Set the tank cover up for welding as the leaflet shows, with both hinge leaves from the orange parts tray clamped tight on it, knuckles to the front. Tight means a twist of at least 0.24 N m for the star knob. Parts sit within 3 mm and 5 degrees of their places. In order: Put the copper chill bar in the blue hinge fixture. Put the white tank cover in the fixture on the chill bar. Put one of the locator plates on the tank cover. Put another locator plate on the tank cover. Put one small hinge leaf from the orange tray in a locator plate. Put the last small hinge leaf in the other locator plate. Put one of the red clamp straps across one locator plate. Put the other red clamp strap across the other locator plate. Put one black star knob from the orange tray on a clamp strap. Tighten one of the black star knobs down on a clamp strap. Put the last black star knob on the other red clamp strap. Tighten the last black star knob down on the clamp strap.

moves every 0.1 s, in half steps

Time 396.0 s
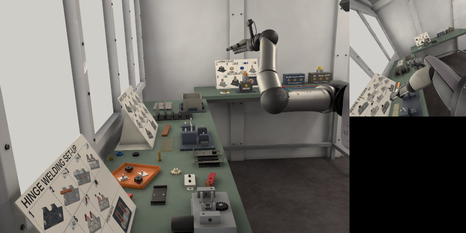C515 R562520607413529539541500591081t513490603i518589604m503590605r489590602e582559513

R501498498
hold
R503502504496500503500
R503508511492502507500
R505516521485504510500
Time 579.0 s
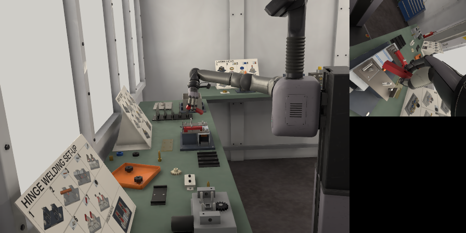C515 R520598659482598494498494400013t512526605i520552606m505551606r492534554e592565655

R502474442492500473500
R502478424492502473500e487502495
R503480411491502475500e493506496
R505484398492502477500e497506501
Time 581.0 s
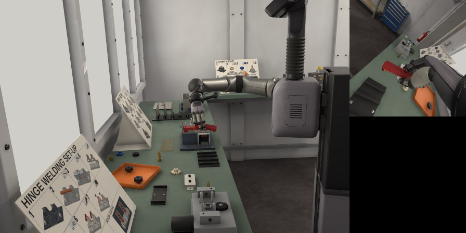C515 R525598568511598481485483403013t512526605i520552606m505551606r492534554e578566648

R507542399487504495500
R506554405483504493500
R506564413481504492500
R504576420478504490500
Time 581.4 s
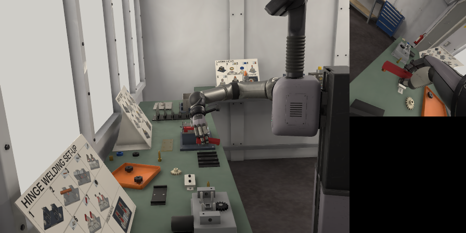C515 R526608551515595472481474405013t512526605i520552606m505551606r492534554e571573642

R504580429478504490500
R505580441481504492500e489570469
R503574452485502494500
R503564465488502496500
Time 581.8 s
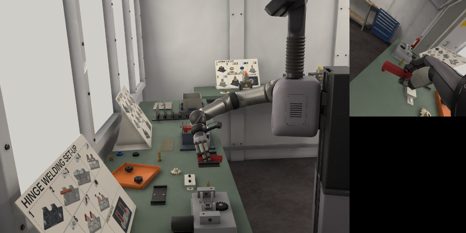C515 R527622541519590461478465409013t512526605i520552606m505551606r492534554e569584636

R502552476
R502538488496500498500
R501524494498500499500
R502512496
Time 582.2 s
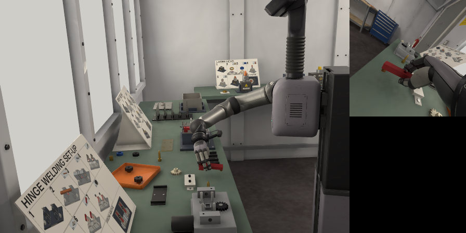C515 R527628539520589458478463410013t512525605i520552606m505551606r492534554e569590634

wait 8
R500498500
hold
hold
hold
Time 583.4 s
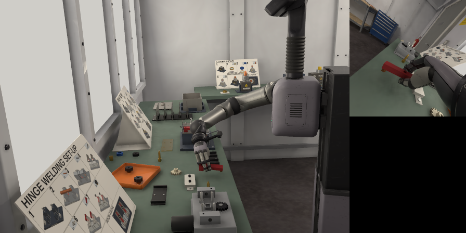C515 R527629539520589458478463410013t512525605i520552606m505551606r492534554e569590634

R501502498496500498500
R501504498490500497500
R502510496483502493500
R500514496477502492500
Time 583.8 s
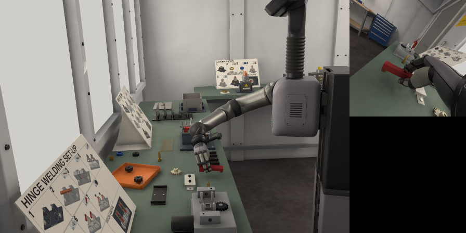C515 R527630538522585452476457413013t512525605i520552606m505551606r492534554e570593633

R499516497477502492500
R500516496477502492500
R500516496483502493500
R500514496487500495500
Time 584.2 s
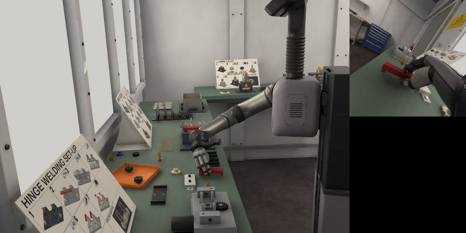C515 R527633538525577442473448419013t512525605i520552606m505551606r492534554e574600631

hold
R501504498t500502500
Rt500501500i500499500
R502498501t500499500i500501500m500501500
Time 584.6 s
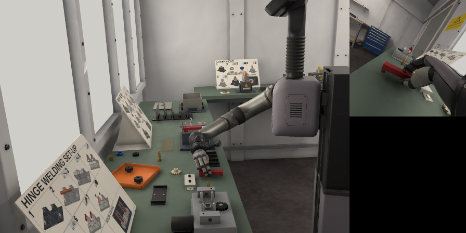C515 R527634538526576440473446420013t511525605i520552606m505551606r492534554e574602630

R503498504t500497500i500502500m500502500
R503496504t500499500i500500499m500501500
R503496504t500498500i500501500m500501500
R503496504t500496500i500504500m500503500
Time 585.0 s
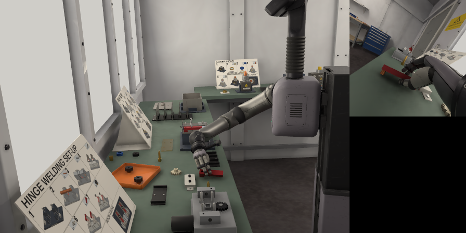C515 R527633538526576440473446420017t511523605i520553605m505553606r492534554e574602631

R503496504t501493499i500507500m500508499r500500501
R503496504t501497499i500503500m500504499
R501496503t501494499i500505500m500506499
R501496503t501495500
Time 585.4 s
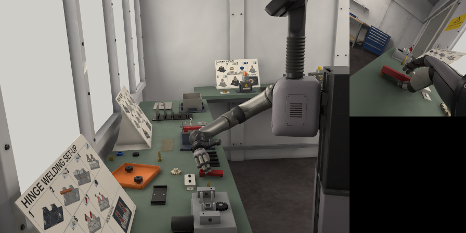C515 R528633539526576440473446420030t512517604i520559605m505560605r492534555e575601632

R501496503t501494500i499505500m500505500
R503496504t501494500i499505500m500504500
R504496502t501495500r500499501
R504494502i500502500
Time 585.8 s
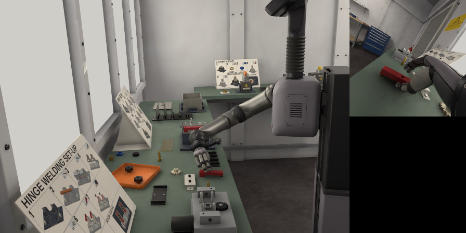C515 R528632540526576440473446420040t513511604i520564605m505564605r492534556e575601633

R502486496
R501472494502500501500t500501500
R502460492506500506500t499503500e494480511
R503456495511502513500
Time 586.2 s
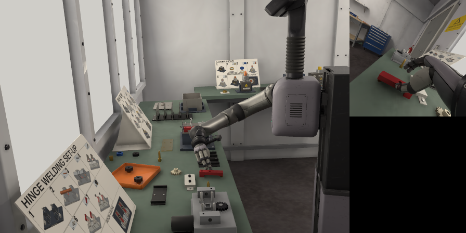C515 R528627539524578442474447419040t513512604i520565605m505564605r492533556e575599634

R503462495519502519500t499503500
R505472496526502528500
R506480494531502531500
R506486494532502533500
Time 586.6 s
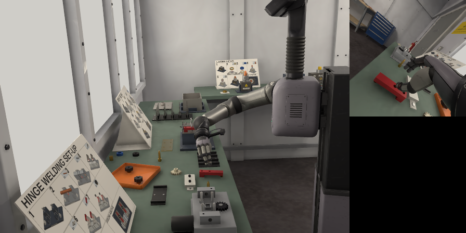C515 R528623539510589455481457412039t512514604i520565605m505564605r492533556e572590637

R507488492532502533500e479432509
R507490492532502533500e478436502
R506490494532502533500
R506492494533502531500
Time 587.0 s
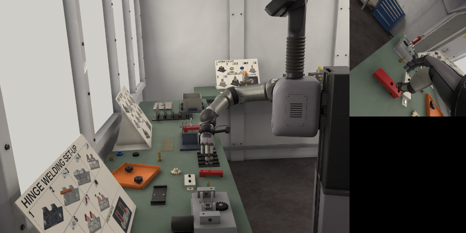C515 R528622539491596473487472405038t512514604i520565605m505564605r492533556e568578638

R506492494533502531500
R507494492535502532500e477456483
R507496492535500532500
R506496494533502531500
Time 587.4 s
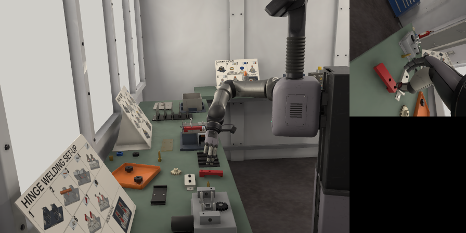C515 R529621539472596493490490401038t512514604i520565605m505564605r492533556e564570635

R504496493527502526500
R503496495521502520500
hold
R501498498506500506500
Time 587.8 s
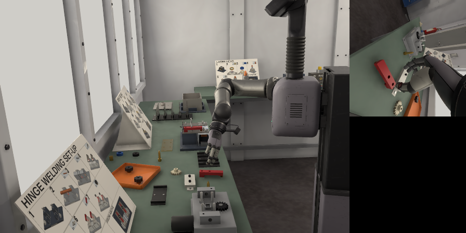C515 R529621539462592504489500401038t512514604i520565605m505564605r492533556e562567632

hold
hold
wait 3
R503510504500506500500
R504524509499510502500
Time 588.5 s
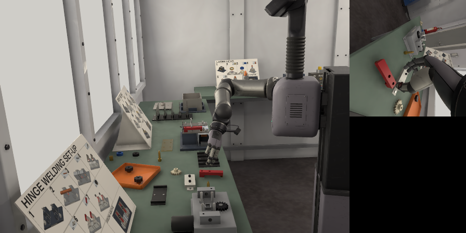C515 R529621539461592505488500401038t512514604i520565605m505564605r492533556e561567632

R504546509499512502500
R504562509500510500500
R503560504
R502546501
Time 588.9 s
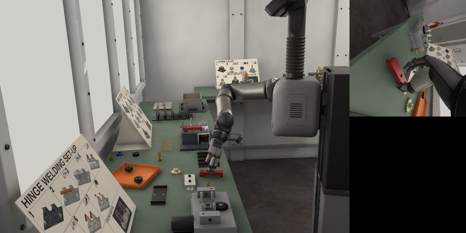C515 R529630541461592507482500402038t512514604i520565605m505564605r492533556e562574632

R501526498
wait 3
R501498498
hold
hold
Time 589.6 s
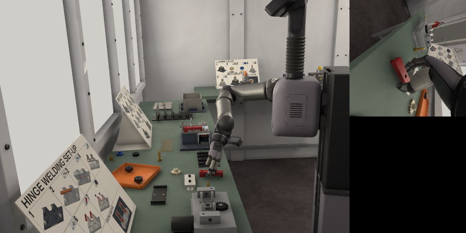C515 R530633541461592507482500402038t512514604i520565605m505564605r492533556e563576632

Rt500508500i500491500m500492500
Rt500511500i500488500m500488500
Rt500511500i500488500m500488500
Rt500508500i500494500m500495500
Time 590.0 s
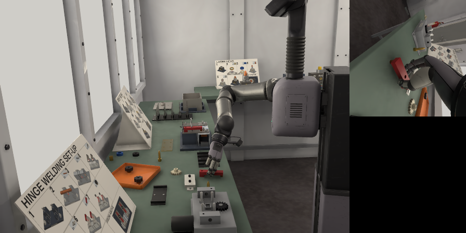C515 R530633541461592507482500402020t512522604i520555606m505555605r492533556e563576632

Rt500499500i500498500m500500499
Rt501513496i499493497m499494497r500500498
Rt503526489i498486494m499487494
Rt505535483i497482492m499483492r500500497
R501494498t504533484
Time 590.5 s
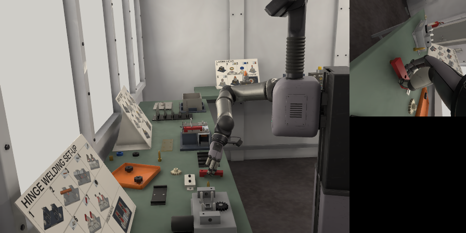C515 R529633541461592507482500402016t513524604i520553605m505553604r492534554e563576632

R501486498t504534483i497481492m499483492r500500498e503500504
R501470498r500500498
R502454501r500500498
R501446503
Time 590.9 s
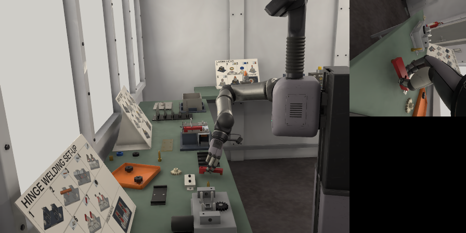C515 R530631541462592507482500402016t513525604i517553605m503552604r492534552e563574632

R499454506t503532484m502485493r500500498
R500468504t502531485i500481493m502486494r500500498
Rt502530486r500500498
Rt501529487i500482494m500486494r500501498
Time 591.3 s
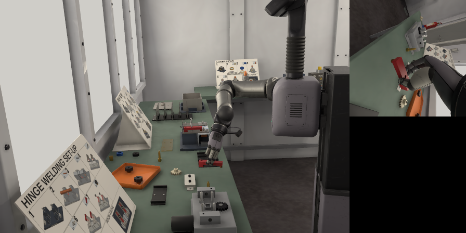C515 R529623542461592507482500402016t513525604i518554605m504552605r492534549e563570634

Rt501527488i500483494m500487494
Rt500525489i500484494
Rt500523491i499485495m501488495r500501499
R501492503t500521492i498488495m501490495
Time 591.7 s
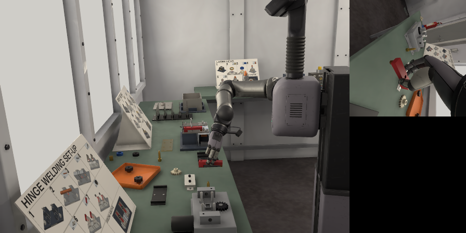C515 R529623542461592507482500402016t512524604i520553606m504553605r492535548e563569634

R501480512t501521493i498489497m500490496r500501499
R497456526500498500500t502520494i498490497
R497430544t503521492i499490496
R495412563500496500500e554442552
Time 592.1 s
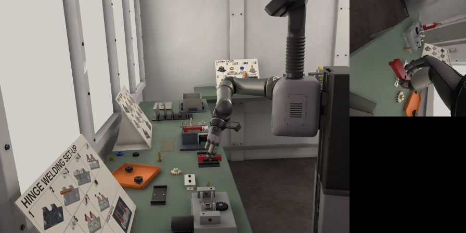C515 R529617546461592507483500401017t510524604i520552606m505553605r492536547e566564637

R494404579500494500500e571444561
R492416595500494500500t503524491i498488496m500488494e584464563
R490436611502492501500t504529488i497485495m499485493e595484565
R490462624502492501500t505530487i497484494m499484492
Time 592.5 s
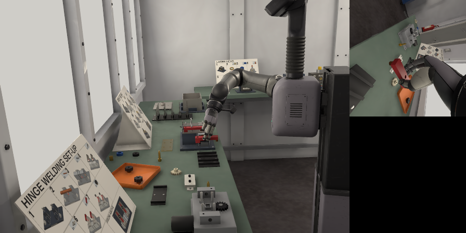C515 R527603562461592506486500401016t510524604i521552605m506553605r492536547e580557648

R489480630502492501500i497485494
R488492632501492498500t505528488i497486494m500486493
R488496632501492498500t505527489i497487495m499487494
R488498632503492499500t505525490
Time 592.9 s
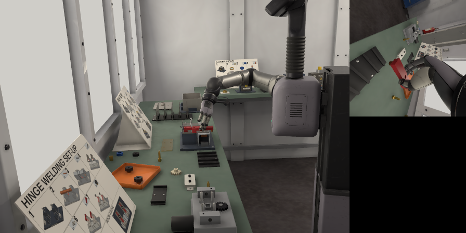C515 R526600582461592504491501400016t511524604i520552605m506553605r492536547e597559656

R487498634502492501500i498487495m499488494
R487498634502492501500e552518512
R488498632502492501500t503525490i499487495
R488498632503492499500
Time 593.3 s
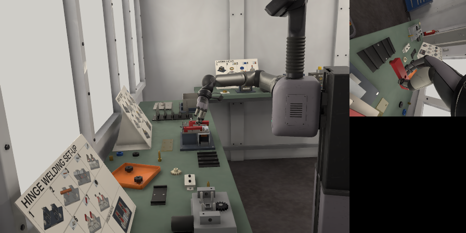C515 R523600609460592502496501400016t512523604i519552605m506552605r492536547e606562659

R488498632503492499500
R488496632503492499500
R488498632502492501500
R488498632502492501500
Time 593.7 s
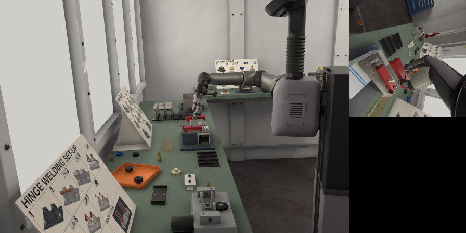C515 R520600633460592501501502400016t512523604i521552605m506553605r492536547e608563659

R488498632502494501500
R488504628504494500500t503524491i497488496m499489496e463508493
R489512621e448508490
R491524593503496499500
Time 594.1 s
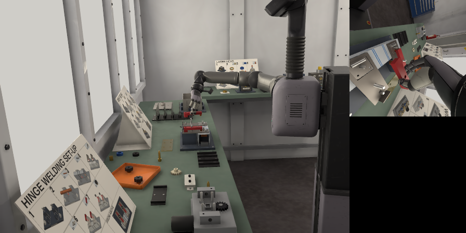C515 R519601653460592500505502400016t512524604i520552606m506553605r492536547e602563658

R494532553
R498530520t503523492m499489495
Rt503522492i499488496
R502504496m499490495
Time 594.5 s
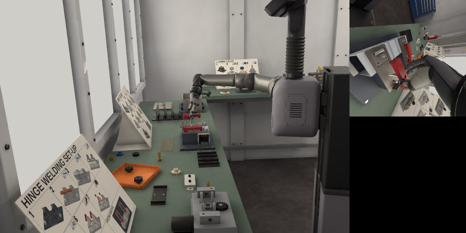C515 R517607663460592500506502400017t512524604i520553606m506553605r492536547e598565657

hold
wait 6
R500496496
hold
hold
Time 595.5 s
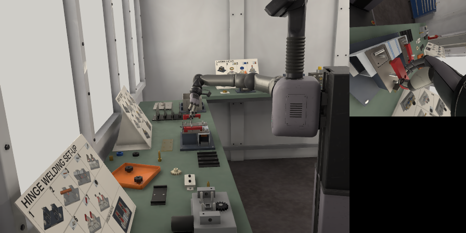C515 R517607663460592500506503400017t513524604i520552606m505553605r492536547e598565657

R502498496499504502500
R503500495497510501500
R503502495496514500500
R500502496494514499500
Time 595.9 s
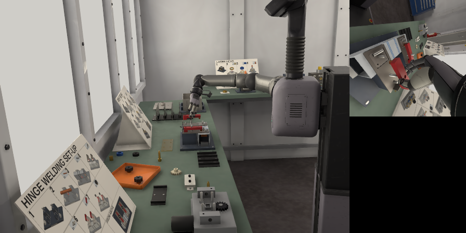C515 R517607663460592501503502400017t513524604i520552606m505553605r492536547e600565657

R500500496496510500500
hold
hold
hold
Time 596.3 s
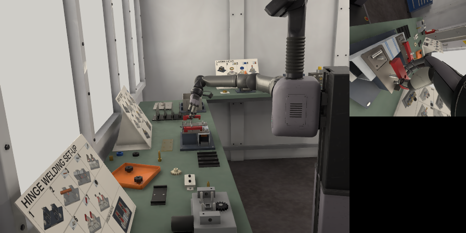C515 R517608662460592500497499400017t513524604i520552606m505553605r492536547e600565658

hold
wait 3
R502498501498500499500
hold
hold
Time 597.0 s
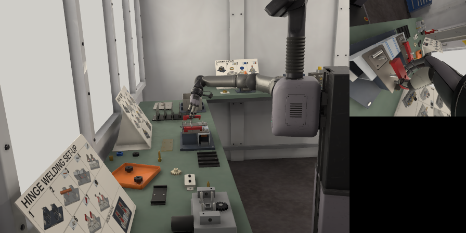C515 R517608663461592500497498400017t513524604i520552606m505553605r492536547e600565658

hold
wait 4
R502496496500500496500
R500496496499500493500
R500500496
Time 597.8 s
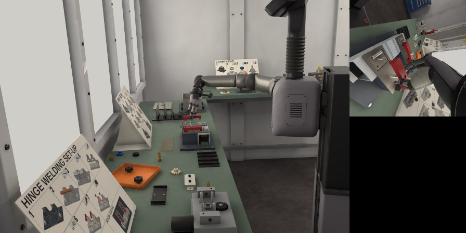C515 R518608663463593499497498400017t513524604i520552606m505553605r492536547e599565657

R499504497
R501508498501500498500
R503508499
R501508498t503523492i497487495
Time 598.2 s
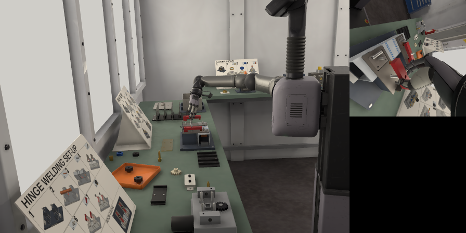C515 R518609663464593499497498400016t512524604i520552606m505553605r492536547e598565657

R501508498t504524491i497486495m499489495
hold
Rt505526489i498485494m499487494
Rt505527489
Rt505528488
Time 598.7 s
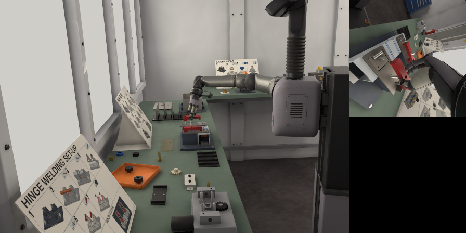C515 R518609663464593500497498400016t511524604i519552605m504553605r492536547e598565657

Rt505529488i499484494m500486494
hold
R501502498499500502500
R501498498501500503500t506528489i497485494
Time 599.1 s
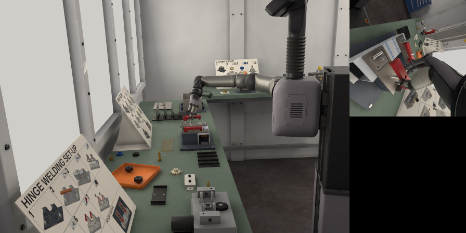C515 R518609662463593499497498400016t511524604i521552605m505553605r492536547e599565657

R501494498500500504500t506526489m500487494
R501490498500500504500t506526490i497486495m500488495
R501490498500500504500t505525490
Rt503525491i497486495m499489496
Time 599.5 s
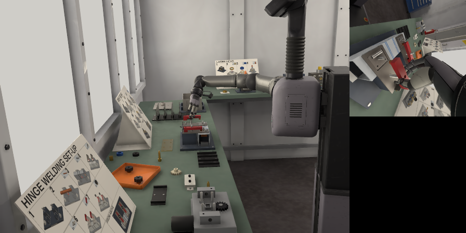C515 R517608663461592500497498400016t513523604i521552606m506552605r492536547e600565657

Rt503524491i497486495m499490496
Rt502523492i497487495
Rt502522492i498487495
Rt502521493i498488495m499491496
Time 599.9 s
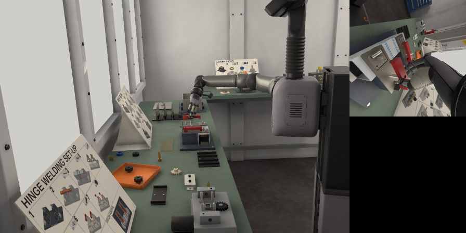C515 R517608663461592500497498400017t513523604i519553606m506552605r492536547e600565658

hold
hold
R501498498499496497500t502524491i499487495m500490496
R501500498500494496500t502526490i499486495m500489495
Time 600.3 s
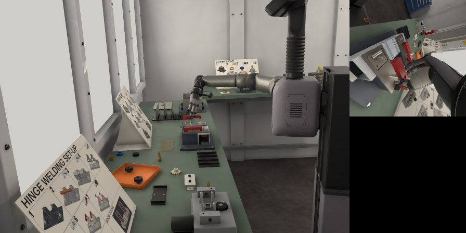C515 R518608663461592499498498400017t513523604i520552605m506552605r492536547e600565657

R499504497500494496500t502528488i498485494
R498506499
R501508498501498498500t503527489
R503508499
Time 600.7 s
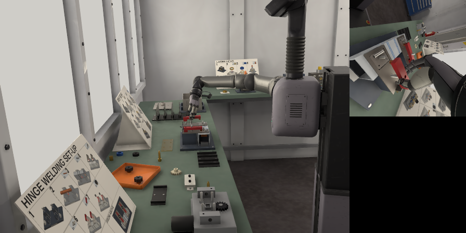C515 R517609663463593498500498400016t513524604i520552605m506553605r492536547e598565657

R501506498
hold
hold
Rt503526490i498486495
hold
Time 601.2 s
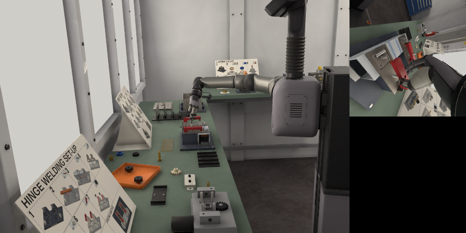C515 R517610663463593498500498400016t513524604i520552605m506553605r492536547e597566657

hold
R502500496
R502506496t503525490m498489495
R502510496
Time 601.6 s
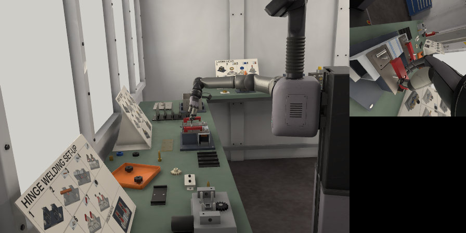C515 R517611663463593498500498400016t513524604i520553605m506553605r492536547e597566657

R501512498
R501512498501500503500
R501512498500500504500
R502512496499500506500
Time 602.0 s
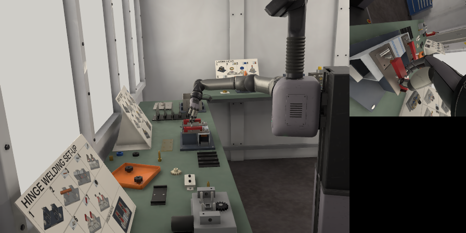C515 R517613663462592498501498400016t513524604i519553605m505552605r492536547e598567657

R501510498500500504500
R501506498
hold
hold
R499502497t501520493i499489496m500491496
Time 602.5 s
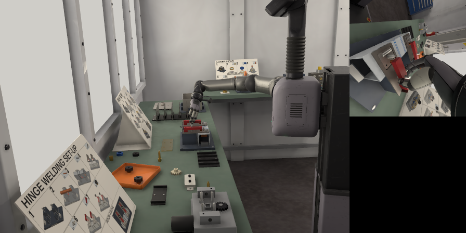C515 R518615663460592498501498400016t513524604i519553605m505553605r492536547e599567657

Rt500507498i500496499m500497499
Rt500499500i500501500m500501500
Rt500498500i499502500m500502500
Rt500497500i499503500m500503500
Rt500496500i500504500m500504500
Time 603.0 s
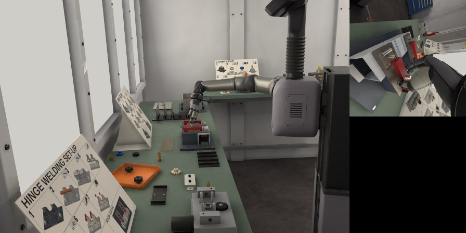C515 R517615663460592498501498400022t513521604i519555606m505555605r492536547e598567657

Rt500492500i500509500m500509500r500499504
Rt500495500i501507500
Rr500499504
Rr500499505
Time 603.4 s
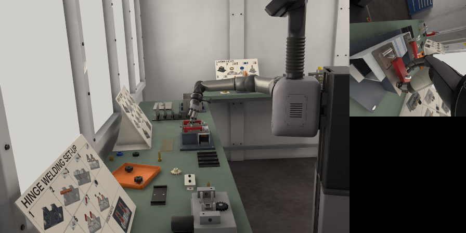C515 R517615663460592498501498400036t513515604i520563606m505564605r492534551e598567657

R501496498
R501488498r500500504
R501476498502502501500
R502458496504506500500r500500501
